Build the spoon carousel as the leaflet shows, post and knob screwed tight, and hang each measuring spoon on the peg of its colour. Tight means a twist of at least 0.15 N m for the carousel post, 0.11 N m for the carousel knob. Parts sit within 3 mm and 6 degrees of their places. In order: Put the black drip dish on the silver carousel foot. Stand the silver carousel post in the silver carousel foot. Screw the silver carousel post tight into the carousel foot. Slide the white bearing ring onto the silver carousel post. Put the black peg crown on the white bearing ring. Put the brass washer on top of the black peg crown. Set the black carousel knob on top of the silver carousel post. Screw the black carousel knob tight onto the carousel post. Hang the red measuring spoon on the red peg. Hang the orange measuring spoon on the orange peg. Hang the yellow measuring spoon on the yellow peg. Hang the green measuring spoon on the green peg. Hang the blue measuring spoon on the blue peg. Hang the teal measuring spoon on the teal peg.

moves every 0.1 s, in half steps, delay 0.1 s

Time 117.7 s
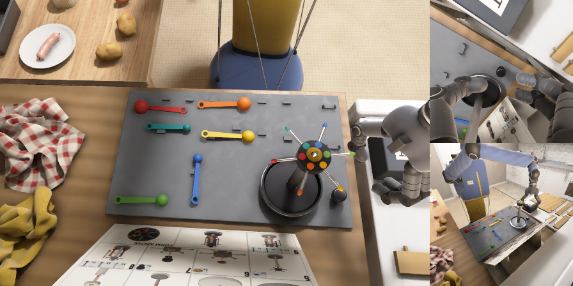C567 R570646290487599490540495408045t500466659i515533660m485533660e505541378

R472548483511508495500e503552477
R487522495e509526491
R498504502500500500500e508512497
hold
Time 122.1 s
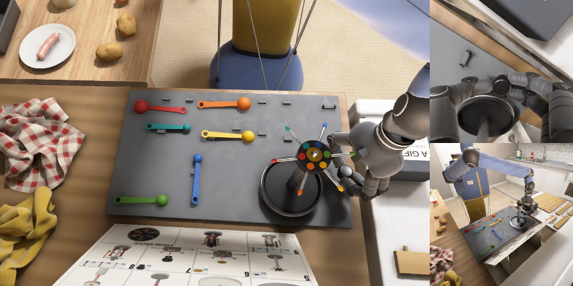C567 R568665301488599491548498412021t500476658i515520660m485519660e496548373

R509466614483446508500t500506497i500494498e458424535
R500462607483444508500t500507497i500493498m500494498e458426539
R493458597483442510500t500508496i500493497m500494497e459430543
R490456588485440510500t500508497e461434545
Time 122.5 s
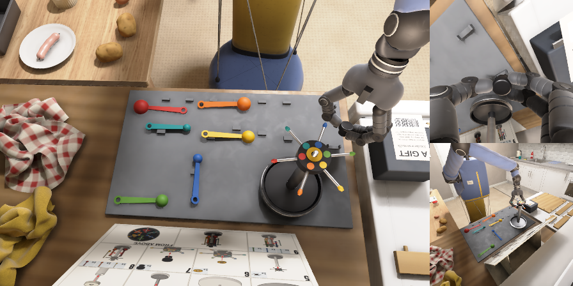C567 R569657325489595471580491441020t500476658i515519660m485519660e487530381

R487454576485440512500e459436545
R481454567485440514500e457442545
R481454559485442514500e453448546
R478452551486442516500e449452546
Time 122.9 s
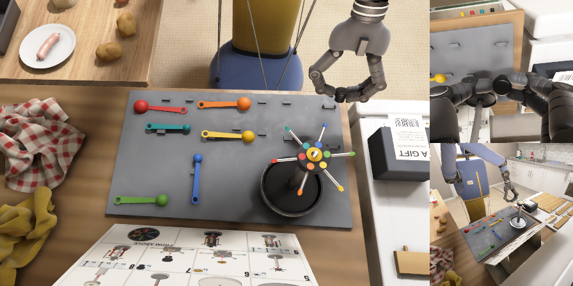C567 R566647341498590456599495484020t500476658i515519660m485519660e478515393

R475450543486442518500e447456544
R476452535486444520500e443460545
R473452529486444522500e441466543
R472450523484444522500e434472542
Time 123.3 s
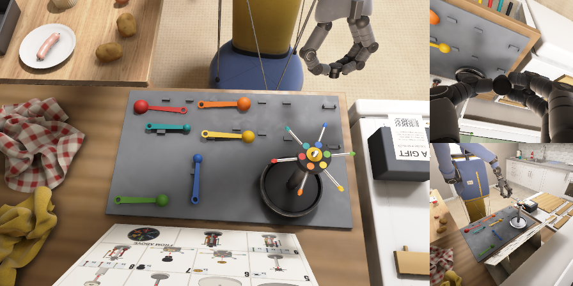C567 R560636351508584446594512533020t500476658i515519660m485519660e464502406

R472450517485444524500e430478542
R473454513485444526500e428486540
R472452505485444526500e426490539
R472452501485446528500
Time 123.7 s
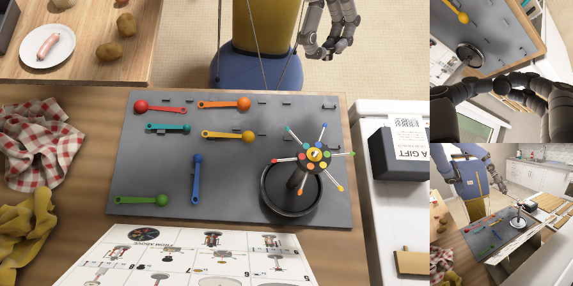C567 R554626353516580442571531563020t500476658i515519660m485519660e453498414

R471452495485446530500
R473454491485446530500
R474456485487448530500e431506532
R474458481488448532500e439504531
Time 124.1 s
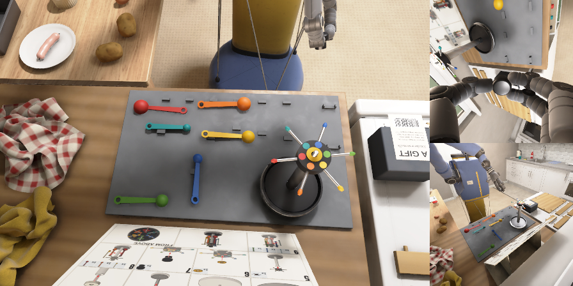C567 R546615351524578442526553581020t500476658i515519660m485519660e434497424

R475458479488446532500e445508526
R477460472489448531500e450508524
R478462468490448533500
R480464464492448533500
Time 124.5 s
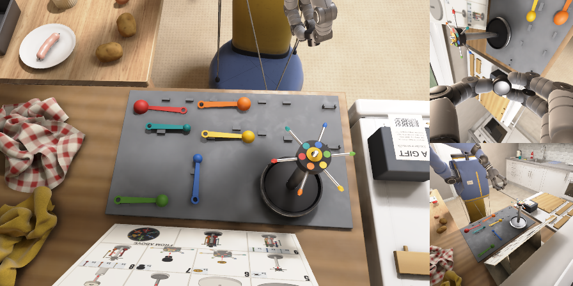C567 R541607345527579446478560577020t500476658i515519660m485519660e424498430

R481464460494446533500
R483468456494446533500e499496506
R486472451496446535500
R490472451500446534500
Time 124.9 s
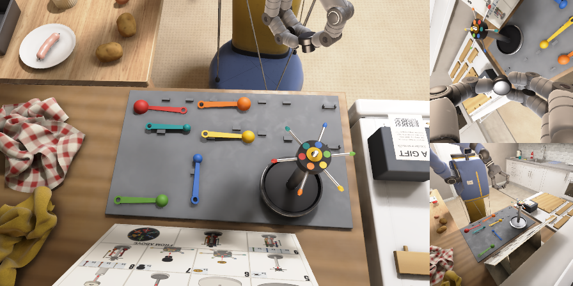C567 R536601336527584453440553559020t500477658i515519660m485519660e423497432

R492476447502448532500
R493480440504446532500e558486481
R495486438506446532500e580484475
R501490437510448531500e595486467
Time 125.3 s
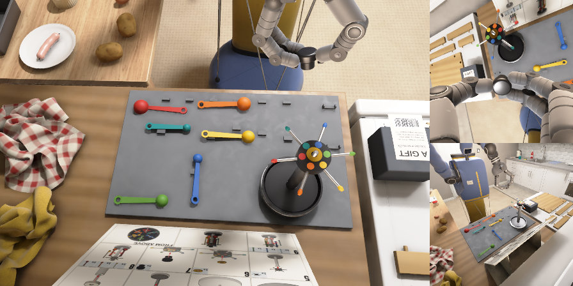C567 R534596324523591466410533528020t500477658i515519660m485519660e432494429

R502496433514446531500e614494455
R506502429516448530500e620512436
R508512433517454526500e614534423
R511522436519460524500e620546420
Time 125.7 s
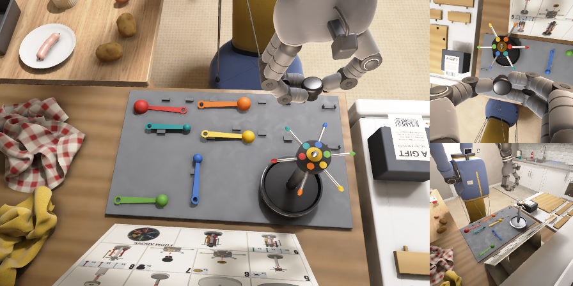C567 R534596309512598485401511492020t500477658i515519660m485519660e456493419

R514530444516466520500e623548428
R517538456514474515500e610544443
R513536470509484511500e582536460
R507520487
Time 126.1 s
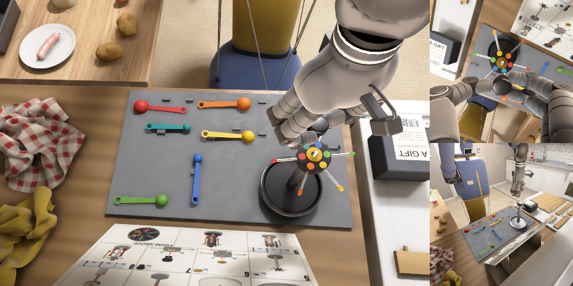C567 R536604297502600500405502469020t500477658i515519660m485519660e480502404

Rt500505498i500494497m500496498
hold
R500498502498500500500
Rt500505498
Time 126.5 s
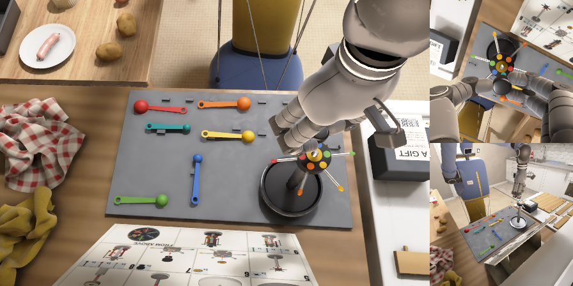C567 R536606296500600500405500468020t500476659i515519660m485519660e485504402

hold
hold
hold
R504498500502500500500
R506500495
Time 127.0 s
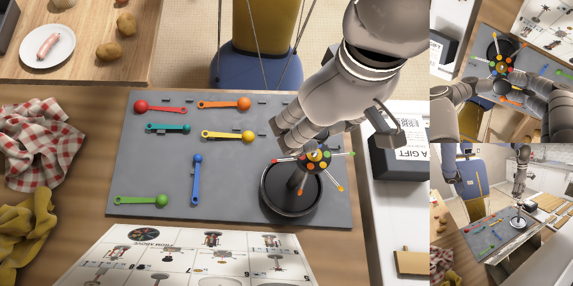C567 R536606296500600500405500468020t500476659i515519660m485519660e484504402

R507502491502500500500
R507502491504500500500
R507502493
R507502493502500500500
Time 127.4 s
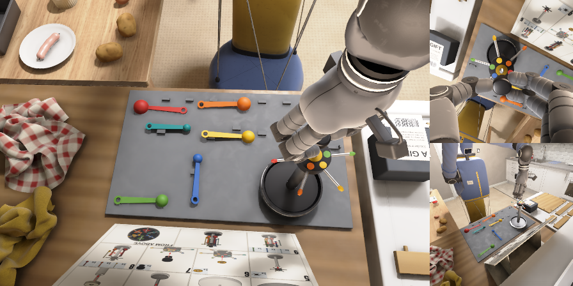C567 R537607294501600502405501468020t500476659i515519660m485519660e487506400

R505504493502500500500
R506506495502500500500
R506508497
R504508500
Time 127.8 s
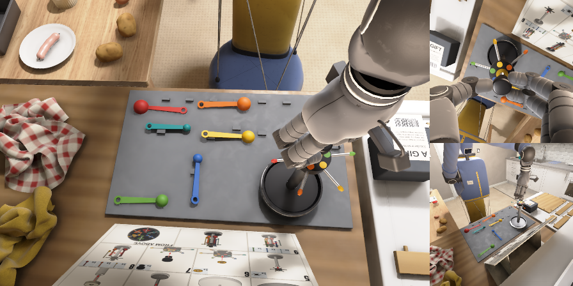C567 R538608293501600504405502468020t500476659i515519660m485519660e490509398

R502510502
R500510504
R502508504
R502508502
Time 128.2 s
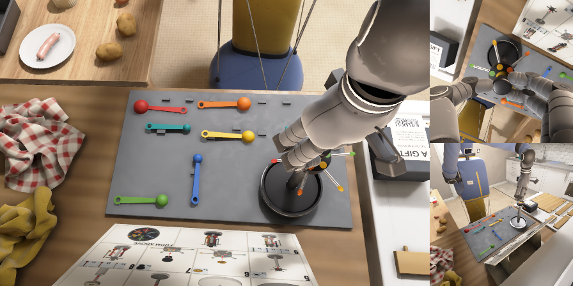C567 R538611292501600504405502468020t500476659i515519660m485519660e489510397

R502508502
R502508502
R502504502
Rm500496499
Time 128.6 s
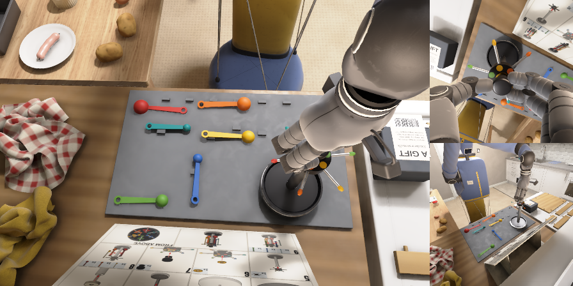C567 R538613292501600504405502468020t500476659i515519660m485519659e488510397

Rt500507497i500494497
Ri500493497m500495498
R502504502500502500500
R502504502500534500500
R502504502500574500500m500495499
R502504502502596500500
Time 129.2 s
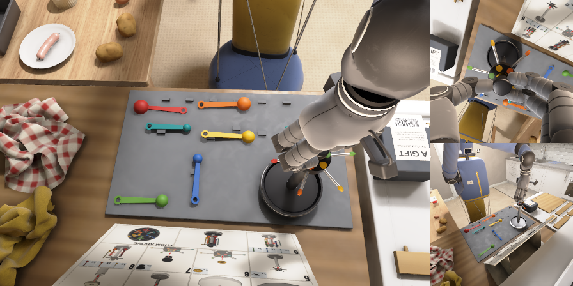C567 R538613292502600504402502478020t500477658i515519660m485519659e487511396

R502504502502602500500
R502504502500600500500
R502504502500600500500
R502504502500602500500
